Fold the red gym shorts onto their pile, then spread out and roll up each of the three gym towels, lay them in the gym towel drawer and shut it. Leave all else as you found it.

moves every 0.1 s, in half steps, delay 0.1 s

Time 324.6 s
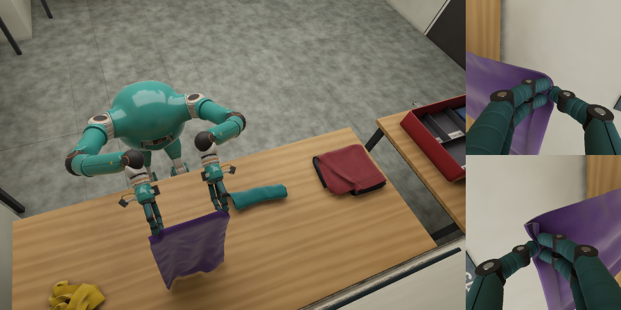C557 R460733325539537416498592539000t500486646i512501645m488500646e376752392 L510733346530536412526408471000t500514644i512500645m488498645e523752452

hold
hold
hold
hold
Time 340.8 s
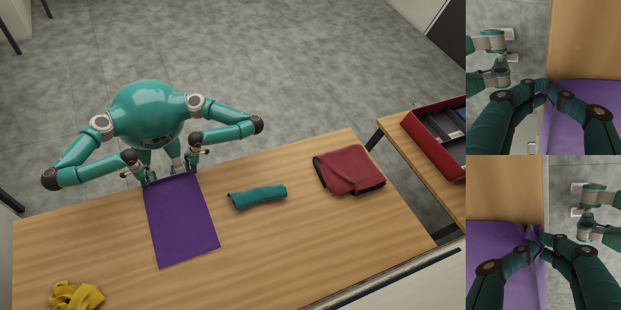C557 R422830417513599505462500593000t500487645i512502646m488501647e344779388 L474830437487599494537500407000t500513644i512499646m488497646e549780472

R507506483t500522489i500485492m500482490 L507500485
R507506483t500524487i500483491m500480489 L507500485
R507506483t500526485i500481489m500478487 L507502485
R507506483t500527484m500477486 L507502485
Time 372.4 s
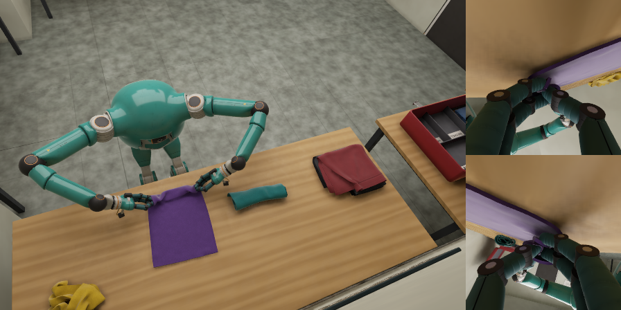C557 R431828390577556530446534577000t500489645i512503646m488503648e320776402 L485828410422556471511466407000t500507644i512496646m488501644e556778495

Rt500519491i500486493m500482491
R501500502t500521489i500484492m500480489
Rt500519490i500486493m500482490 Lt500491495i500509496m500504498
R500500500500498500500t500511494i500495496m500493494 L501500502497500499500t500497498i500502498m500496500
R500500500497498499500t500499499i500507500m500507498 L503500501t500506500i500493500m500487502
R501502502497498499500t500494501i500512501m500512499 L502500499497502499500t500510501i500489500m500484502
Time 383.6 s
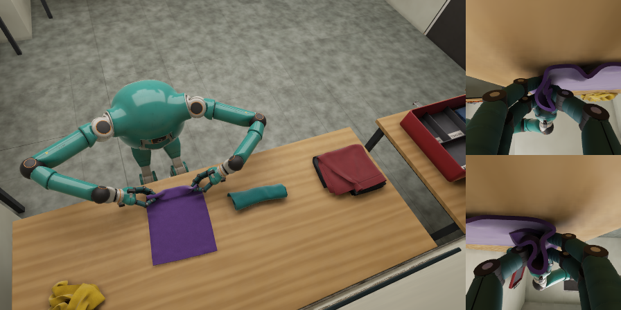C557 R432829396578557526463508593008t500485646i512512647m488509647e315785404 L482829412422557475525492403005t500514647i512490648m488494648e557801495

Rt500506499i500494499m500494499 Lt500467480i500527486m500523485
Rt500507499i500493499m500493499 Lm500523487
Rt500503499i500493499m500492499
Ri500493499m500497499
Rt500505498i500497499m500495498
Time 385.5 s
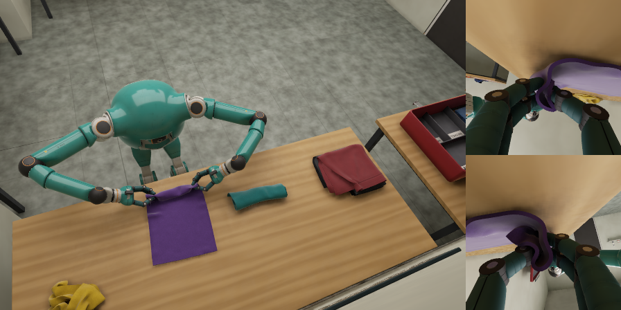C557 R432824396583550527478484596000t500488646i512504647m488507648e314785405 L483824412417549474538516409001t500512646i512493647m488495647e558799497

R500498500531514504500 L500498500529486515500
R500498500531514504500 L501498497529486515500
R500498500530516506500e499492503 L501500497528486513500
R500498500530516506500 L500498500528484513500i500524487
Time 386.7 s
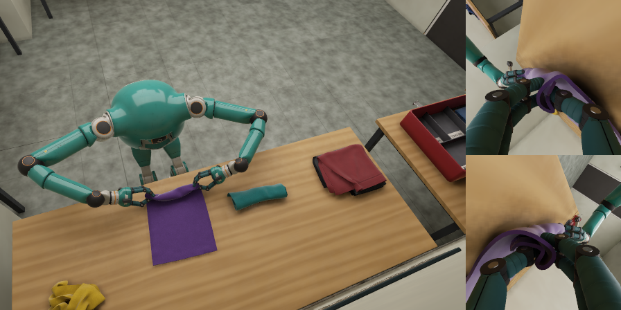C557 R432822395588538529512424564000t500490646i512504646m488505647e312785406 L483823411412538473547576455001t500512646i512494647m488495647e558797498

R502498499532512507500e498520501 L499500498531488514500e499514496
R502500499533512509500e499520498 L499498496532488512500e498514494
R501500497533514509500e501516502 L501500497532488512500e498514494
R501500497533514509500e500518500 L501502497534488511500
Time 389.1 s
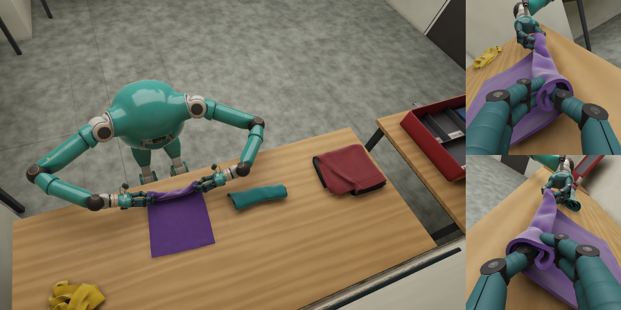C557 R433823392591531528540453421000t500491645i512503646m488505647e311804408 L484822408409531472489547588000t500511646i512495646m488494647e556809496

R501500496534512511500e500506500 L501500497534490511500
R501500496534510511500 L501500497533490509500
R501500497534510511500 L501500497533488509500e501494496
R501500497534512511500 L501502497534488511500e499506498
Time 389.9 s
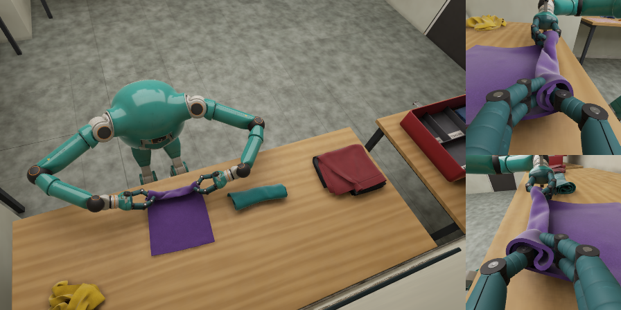C557 R433823391591531528528504404000t500491645i512503645m488505647e312804407 L484822407409531472469496595000t500511646i512495646m488494647e556808495

R503500497534512511500 L501500497534488511500e499504498
R501502497534510511500 L501500497533490509500
R499500498534510511500 L499500498536490511500
R499500498533512509500e500502500 L501500497534488511500e497506497
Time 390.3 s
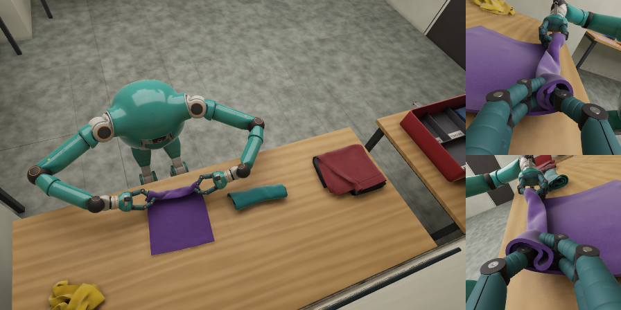C557 R433823390591531528519530406000t500491645i512503645m488505647e313804407 L484822406409531472463470588000t500511646i512495646m488494647e556808495

R501500497533512509500 L501500497533488509500
R501500497534512511500e502504499 L501500497534488511500
R501500496534512511500 L501500497534488511500e499500498
R501500497534512511500 L501502497533488509500
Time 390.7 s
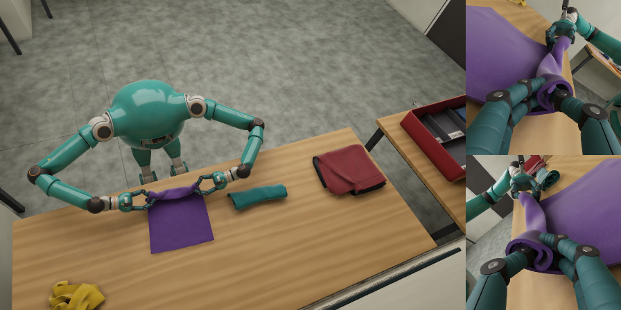C557 R433823390591531528507554416000t500491645i512503645m488505647e313804406 L484822406409531472459446573000t500511646i512495646m488494647e556808494

R501500496532512512500 L501502496535488509500
R501500497532512512500 L501500496535488509500
R501502497533512514500 L501500497535488509500
R501500497534514513500 L501500497535486509500
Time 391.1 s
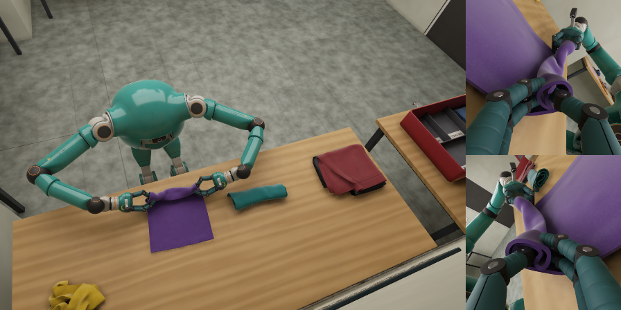C557 R434824389591532527495573432000t500491645i512503645m488505647e313802406 L484822405409531472458427553000t500511646i512495646m488494647e556807493

R501502497534514511500e500502500 L501500497535486509500
R501502497532512512500 L501502497535488509500e499504496
R501502496533512514500 L501500496535488509500
R502498495533514514500 L501500496534488507500
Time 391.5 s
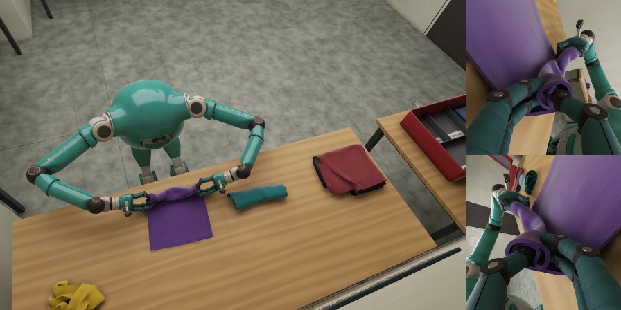C557 R434824389590533527482586453000t500491645i512503645m488505647e314801405 L484823404410533472459413528000t500511646i512496646m488494647e556806493

R501500497533514514500 L501500497534486507500
R501500497534512511500 L501500497535486509500
R501500497534512511500 L499502498533488509500
R501502497533512514500 L501502496533488509500
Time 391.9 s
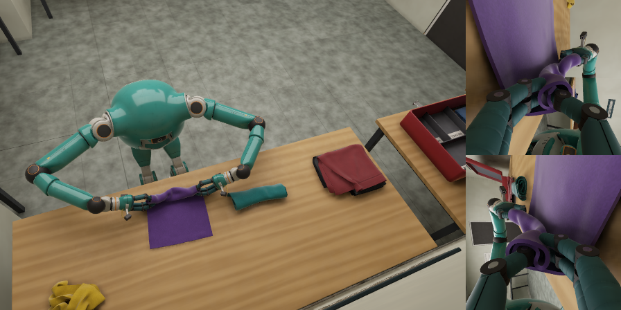C557 R434824388590535527470593478000t500491645i512503645m488505647e314798404 L485823403411535472463407500000t500511646i512496646m488494647e556803492

R501500497533512514500 L501502497535488509500
R501500496534514511500 L501500497535486509500
R501502496532514512500 L501502497534486507500
R501502497528514513500 L499502498534486505500
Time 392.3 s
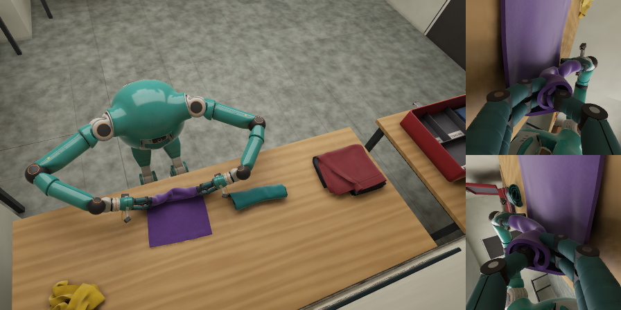C557 R435824388589537527461592505000t500491645i512503645m488505647e315796404 L485823402411536473471408474000t500511646i512496646m488494647e556801491

R501502497527514516500 L499502496531486504500
R502502499527514516500 L499502496529486502500
R502502499526514514500 L501502497529486502500
R502502499526514514500 L501502497530486502500
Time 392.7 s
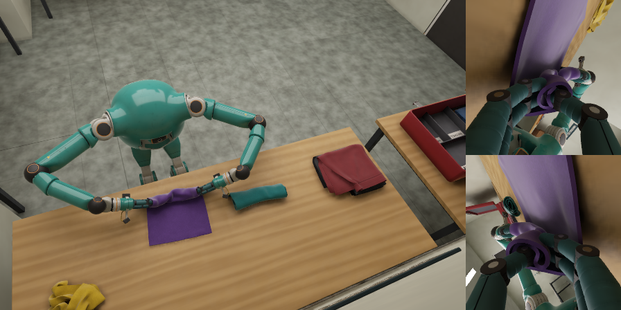C557 R435825387588541526453584528000t500491645i512503645m488505647e316793403 L485824402413540472477416450000t500511646i512496646m488494647e556798490

R501502497524514515500 L499502498529486502500
R499502498514508510500 L499500498518490502500
hold
L500500500
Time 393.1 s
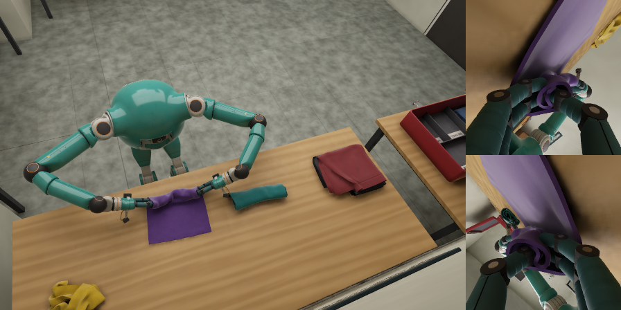C557 R435825387586544525449573545000t500491645i512503645m488505647e317791402 L485824401415544472484427434000t500511646i512496646m488494647e556796489

hold
R500500500503502501500 L500500500503500501500
R502502499513508506500 L500500500513494502500
R502502499521512512500 L501502497524488502500
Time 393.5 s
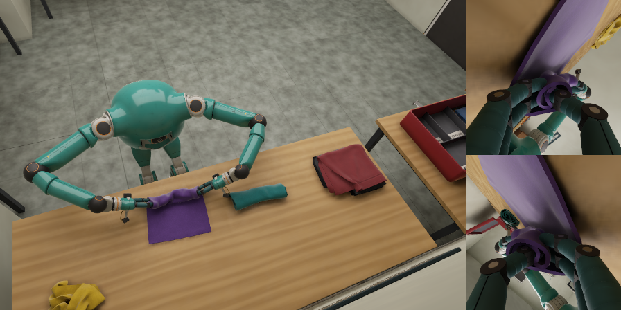C557 R435825387586545525449572547000t500491645i512503645m488505647e317791402 L485825401415544472485428432000t500511646i512496646m488494647e556796489

R501502497524514513500 L501504496529486502500
R501502497524514515500 L501504496529486502500
R501502497526514514500 L499502498530486502500
R502502499526514514500e512464493 L499502498530484502500e499492496
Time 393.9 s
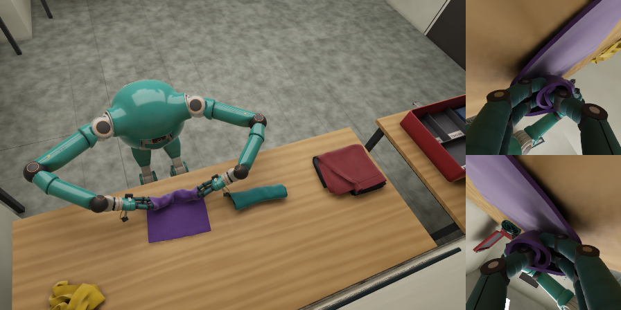C557 R435826386584549525448556564000t500491645i512503645m488505647e318789401 L485825400417548473494444418000t500511646i512496646m488494647e556794488

R502504499524514515500e516440492 L499504498529486502500e498484490
R501502497522514513500e519434495 L499504498527488503500e498468488
R499502498516510509500e513452500 L501500497518490502500
hold
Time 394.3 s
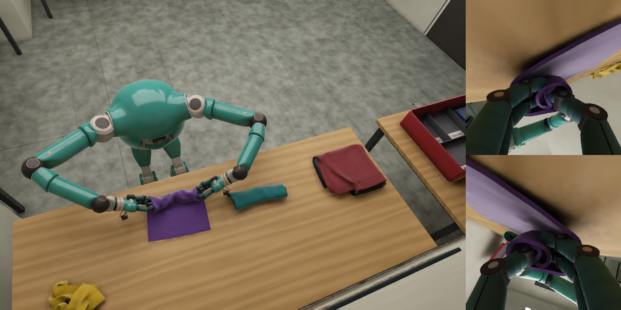C557 R436826386581552525451539578000t500491645i512502645m488505647e321779400 L485826400418552475503462408000t500510646i512496646m488494647e555790486

hold
R500502500501500502500 L500502500502500499500
hold
L500500500
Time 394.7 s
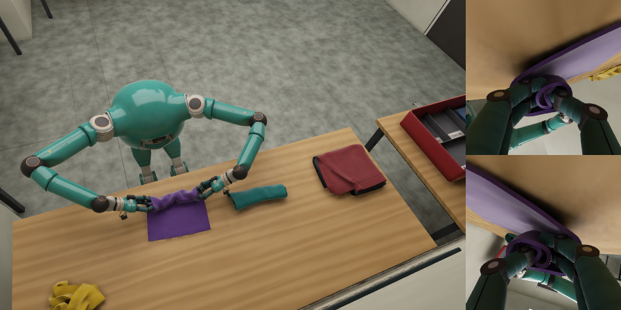C557 R436826386581553525451537579000t500491645i512502645m488505647e322776400 L485826400419553475504463407000t500510646i512496646m488494647e555788486

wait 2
R499500498
R497502497499500503500 L503504501499500498500
R497504497 L504506501499500496500
R497504497499500503500 L504506501501502496500
R496504495499500503500 L504504501501502496500
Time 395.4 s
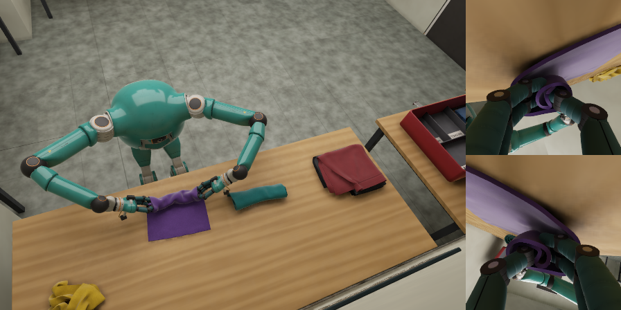C557 R435827385580554525450537578000t500491645i512502645m488505647e322776400 L486827400419554475503462407000t500510646i512496646m488494647e555788486

R496504495497500503500 L504504501
L504504499499500498500
hold
hold
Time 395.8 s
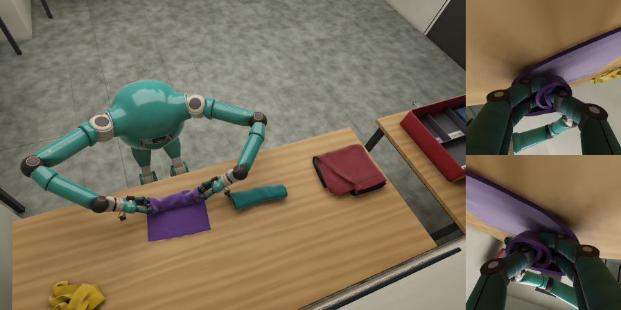C557 R435828385579556524450538578000t500491645i512503645m488505647e322775400 L486828400420555476501462408000t500510646i512496646m488494647e555788485

hold
R498500501500500500500t500524486i500485492m500481489 L503498501499500498500t500475486i500516491m500518490
Rt500509494i500498497m500495495 Lt500490494i500503497m500505496
R498500501498498501500t500495499i500511501m500508499 L503500501t500504499i500490500m500492499
Rt500491500i500514501m500512499 L503502501500500500500t500508500i500487501m500489500
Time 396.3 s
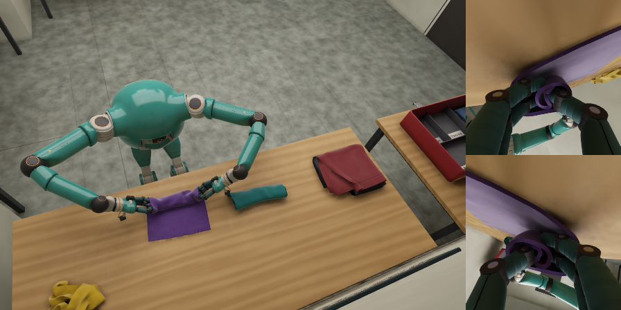C557 R434828385579556524449538577000t500491645i512505645m488506646e322775400 L487828400421556476501461408000t500511645i512494646m488493647e555788485

R500500500499498498500t500490501i500513502m500512501 L503500501t500508500i500488501m500489500
Rt500491501i500511501m500511500 L503500501498502501500t500507501i500490501m500490500
Rt500494501i500506501m500507501 Lt500505500m500493500
R500500500498500501500t500499500m500505500 Li500496500
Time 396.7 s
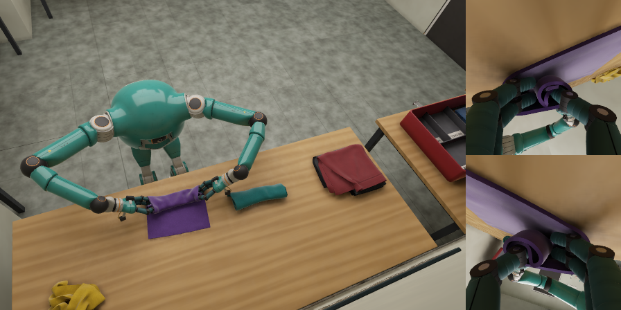C557 R434828385579556525449539576021t500481645i512519647m488518646e322776400 L487828400420556476500461408020t500519645i512481647m488482646e555788486

R498500501t500505499i500497499m500498500 L503498501499500498500t500498499i500502499m500501500
R498500501497498499500t500514495i500489496m500489497 Lt500489497i500509498m500509498
R497500499t500521491i500482494m500482494 L503500501497500499500t500480492i500517495m500517495
R494498496497498499500t500520490i500483493m500482493 L507498502497502499500t500474487i500521491m500521491
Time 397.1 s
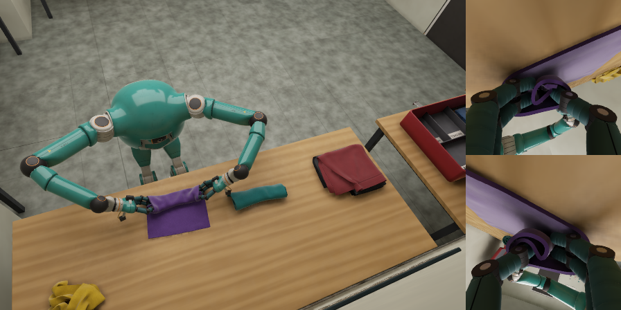C557 R434828385579556525448540575009t500488643i512514645m488515645e322776400 L488828401421556476500460408013t500514644i512485646m488485645e555788486

R488496496496498499500t500510496i500491497m500490497 L514496503496504499500t500484492i500515494m500514494
R485494495496498499500t500504499i500495499m500496499 L517494505496504499500t500492497i500508497m500506498
R485494495496496499500t500501500i500497500m500499500 L515494505495504498500t500497500i500504499m500502500
R483496495496496499500t500500501i500498500m500500501 L517494505495502498500t500500501i500502500m500500501
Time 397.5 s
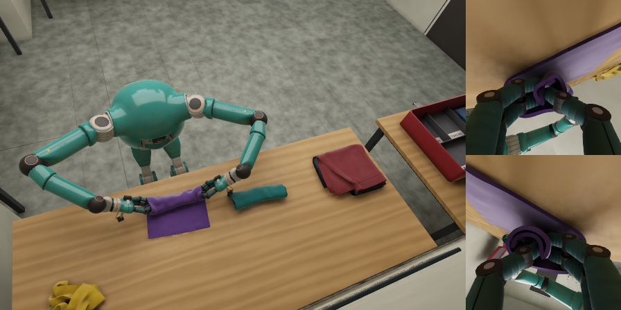C557 R432827384579556524447543573003t500491642i512511645m488510644e320775402 L490827401421556476497457410001t500508642i512489645m488491644e556788487

R483496493495498498500t500499501i500499500m500501501 L519496506496502499500t500500501i500501500m500499501
R483494493495498498500t500498501i500500501m500502501 L517496507497504499500t500501501i500501500m500499501
R483492495496496499500t500499501m500501501 L515494505497504497500t500501501i500501500m500499501e501488508
R482488496496496499500t500498501i500501501m500501501 L517486505495504498500t500502501m500499501
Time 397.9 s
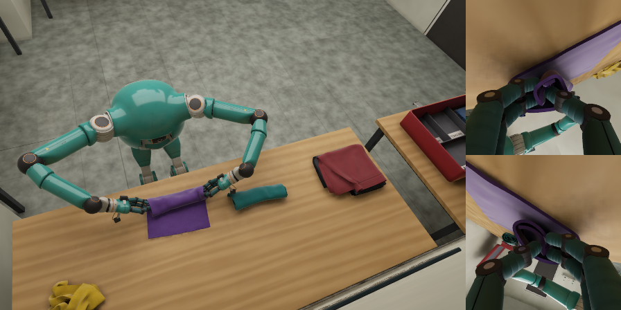C557 R428826383579556524446546570005t500489644i512511646m488511645e318775403 L493826402421556476495455411004t500510644i512488645m488490645e556788489

R482482496493494498500t500493502i500506501m500506502 L518480504492504496500i500500501m500499501
R481480494493494498500m500505501 L519480506492506496500
R481478494491494499500 L521476505492506496500
R479478495492496501500t500498500 L522478507494506496500
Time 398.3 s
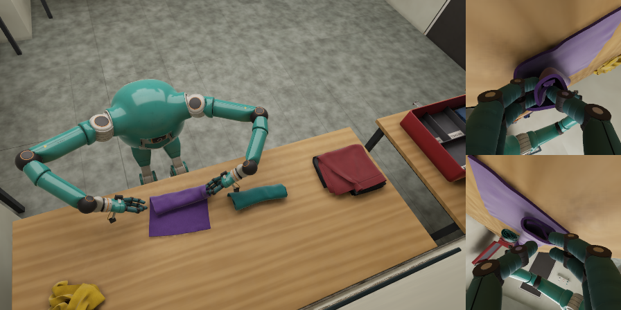C557 R424822382579556524444550566015t500483646i512516647m488516647e316774406 L498821404421557476490450414007t500512645i512487647m488488646e556785491

R481478494494496500500 L519480506494504496500
R488486496 L511486502t500501501
hold
R500500500500498500500
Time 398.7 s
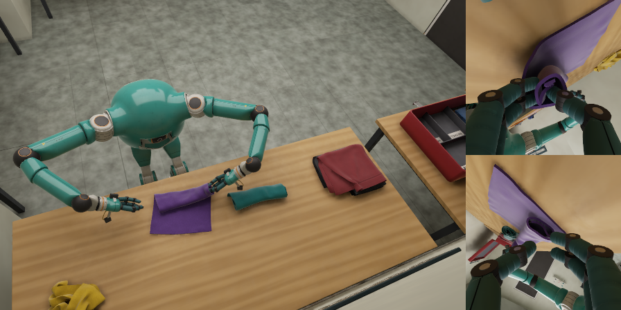C557 R421818381578557524442552563018t500482645i512517647m488517647e314772408 L501818404422558476487447416008t500513645i512488647m488488646e557783493

hold
Lt500499500
hold
L498502501
L494506500503500501500
L489512498505498502500
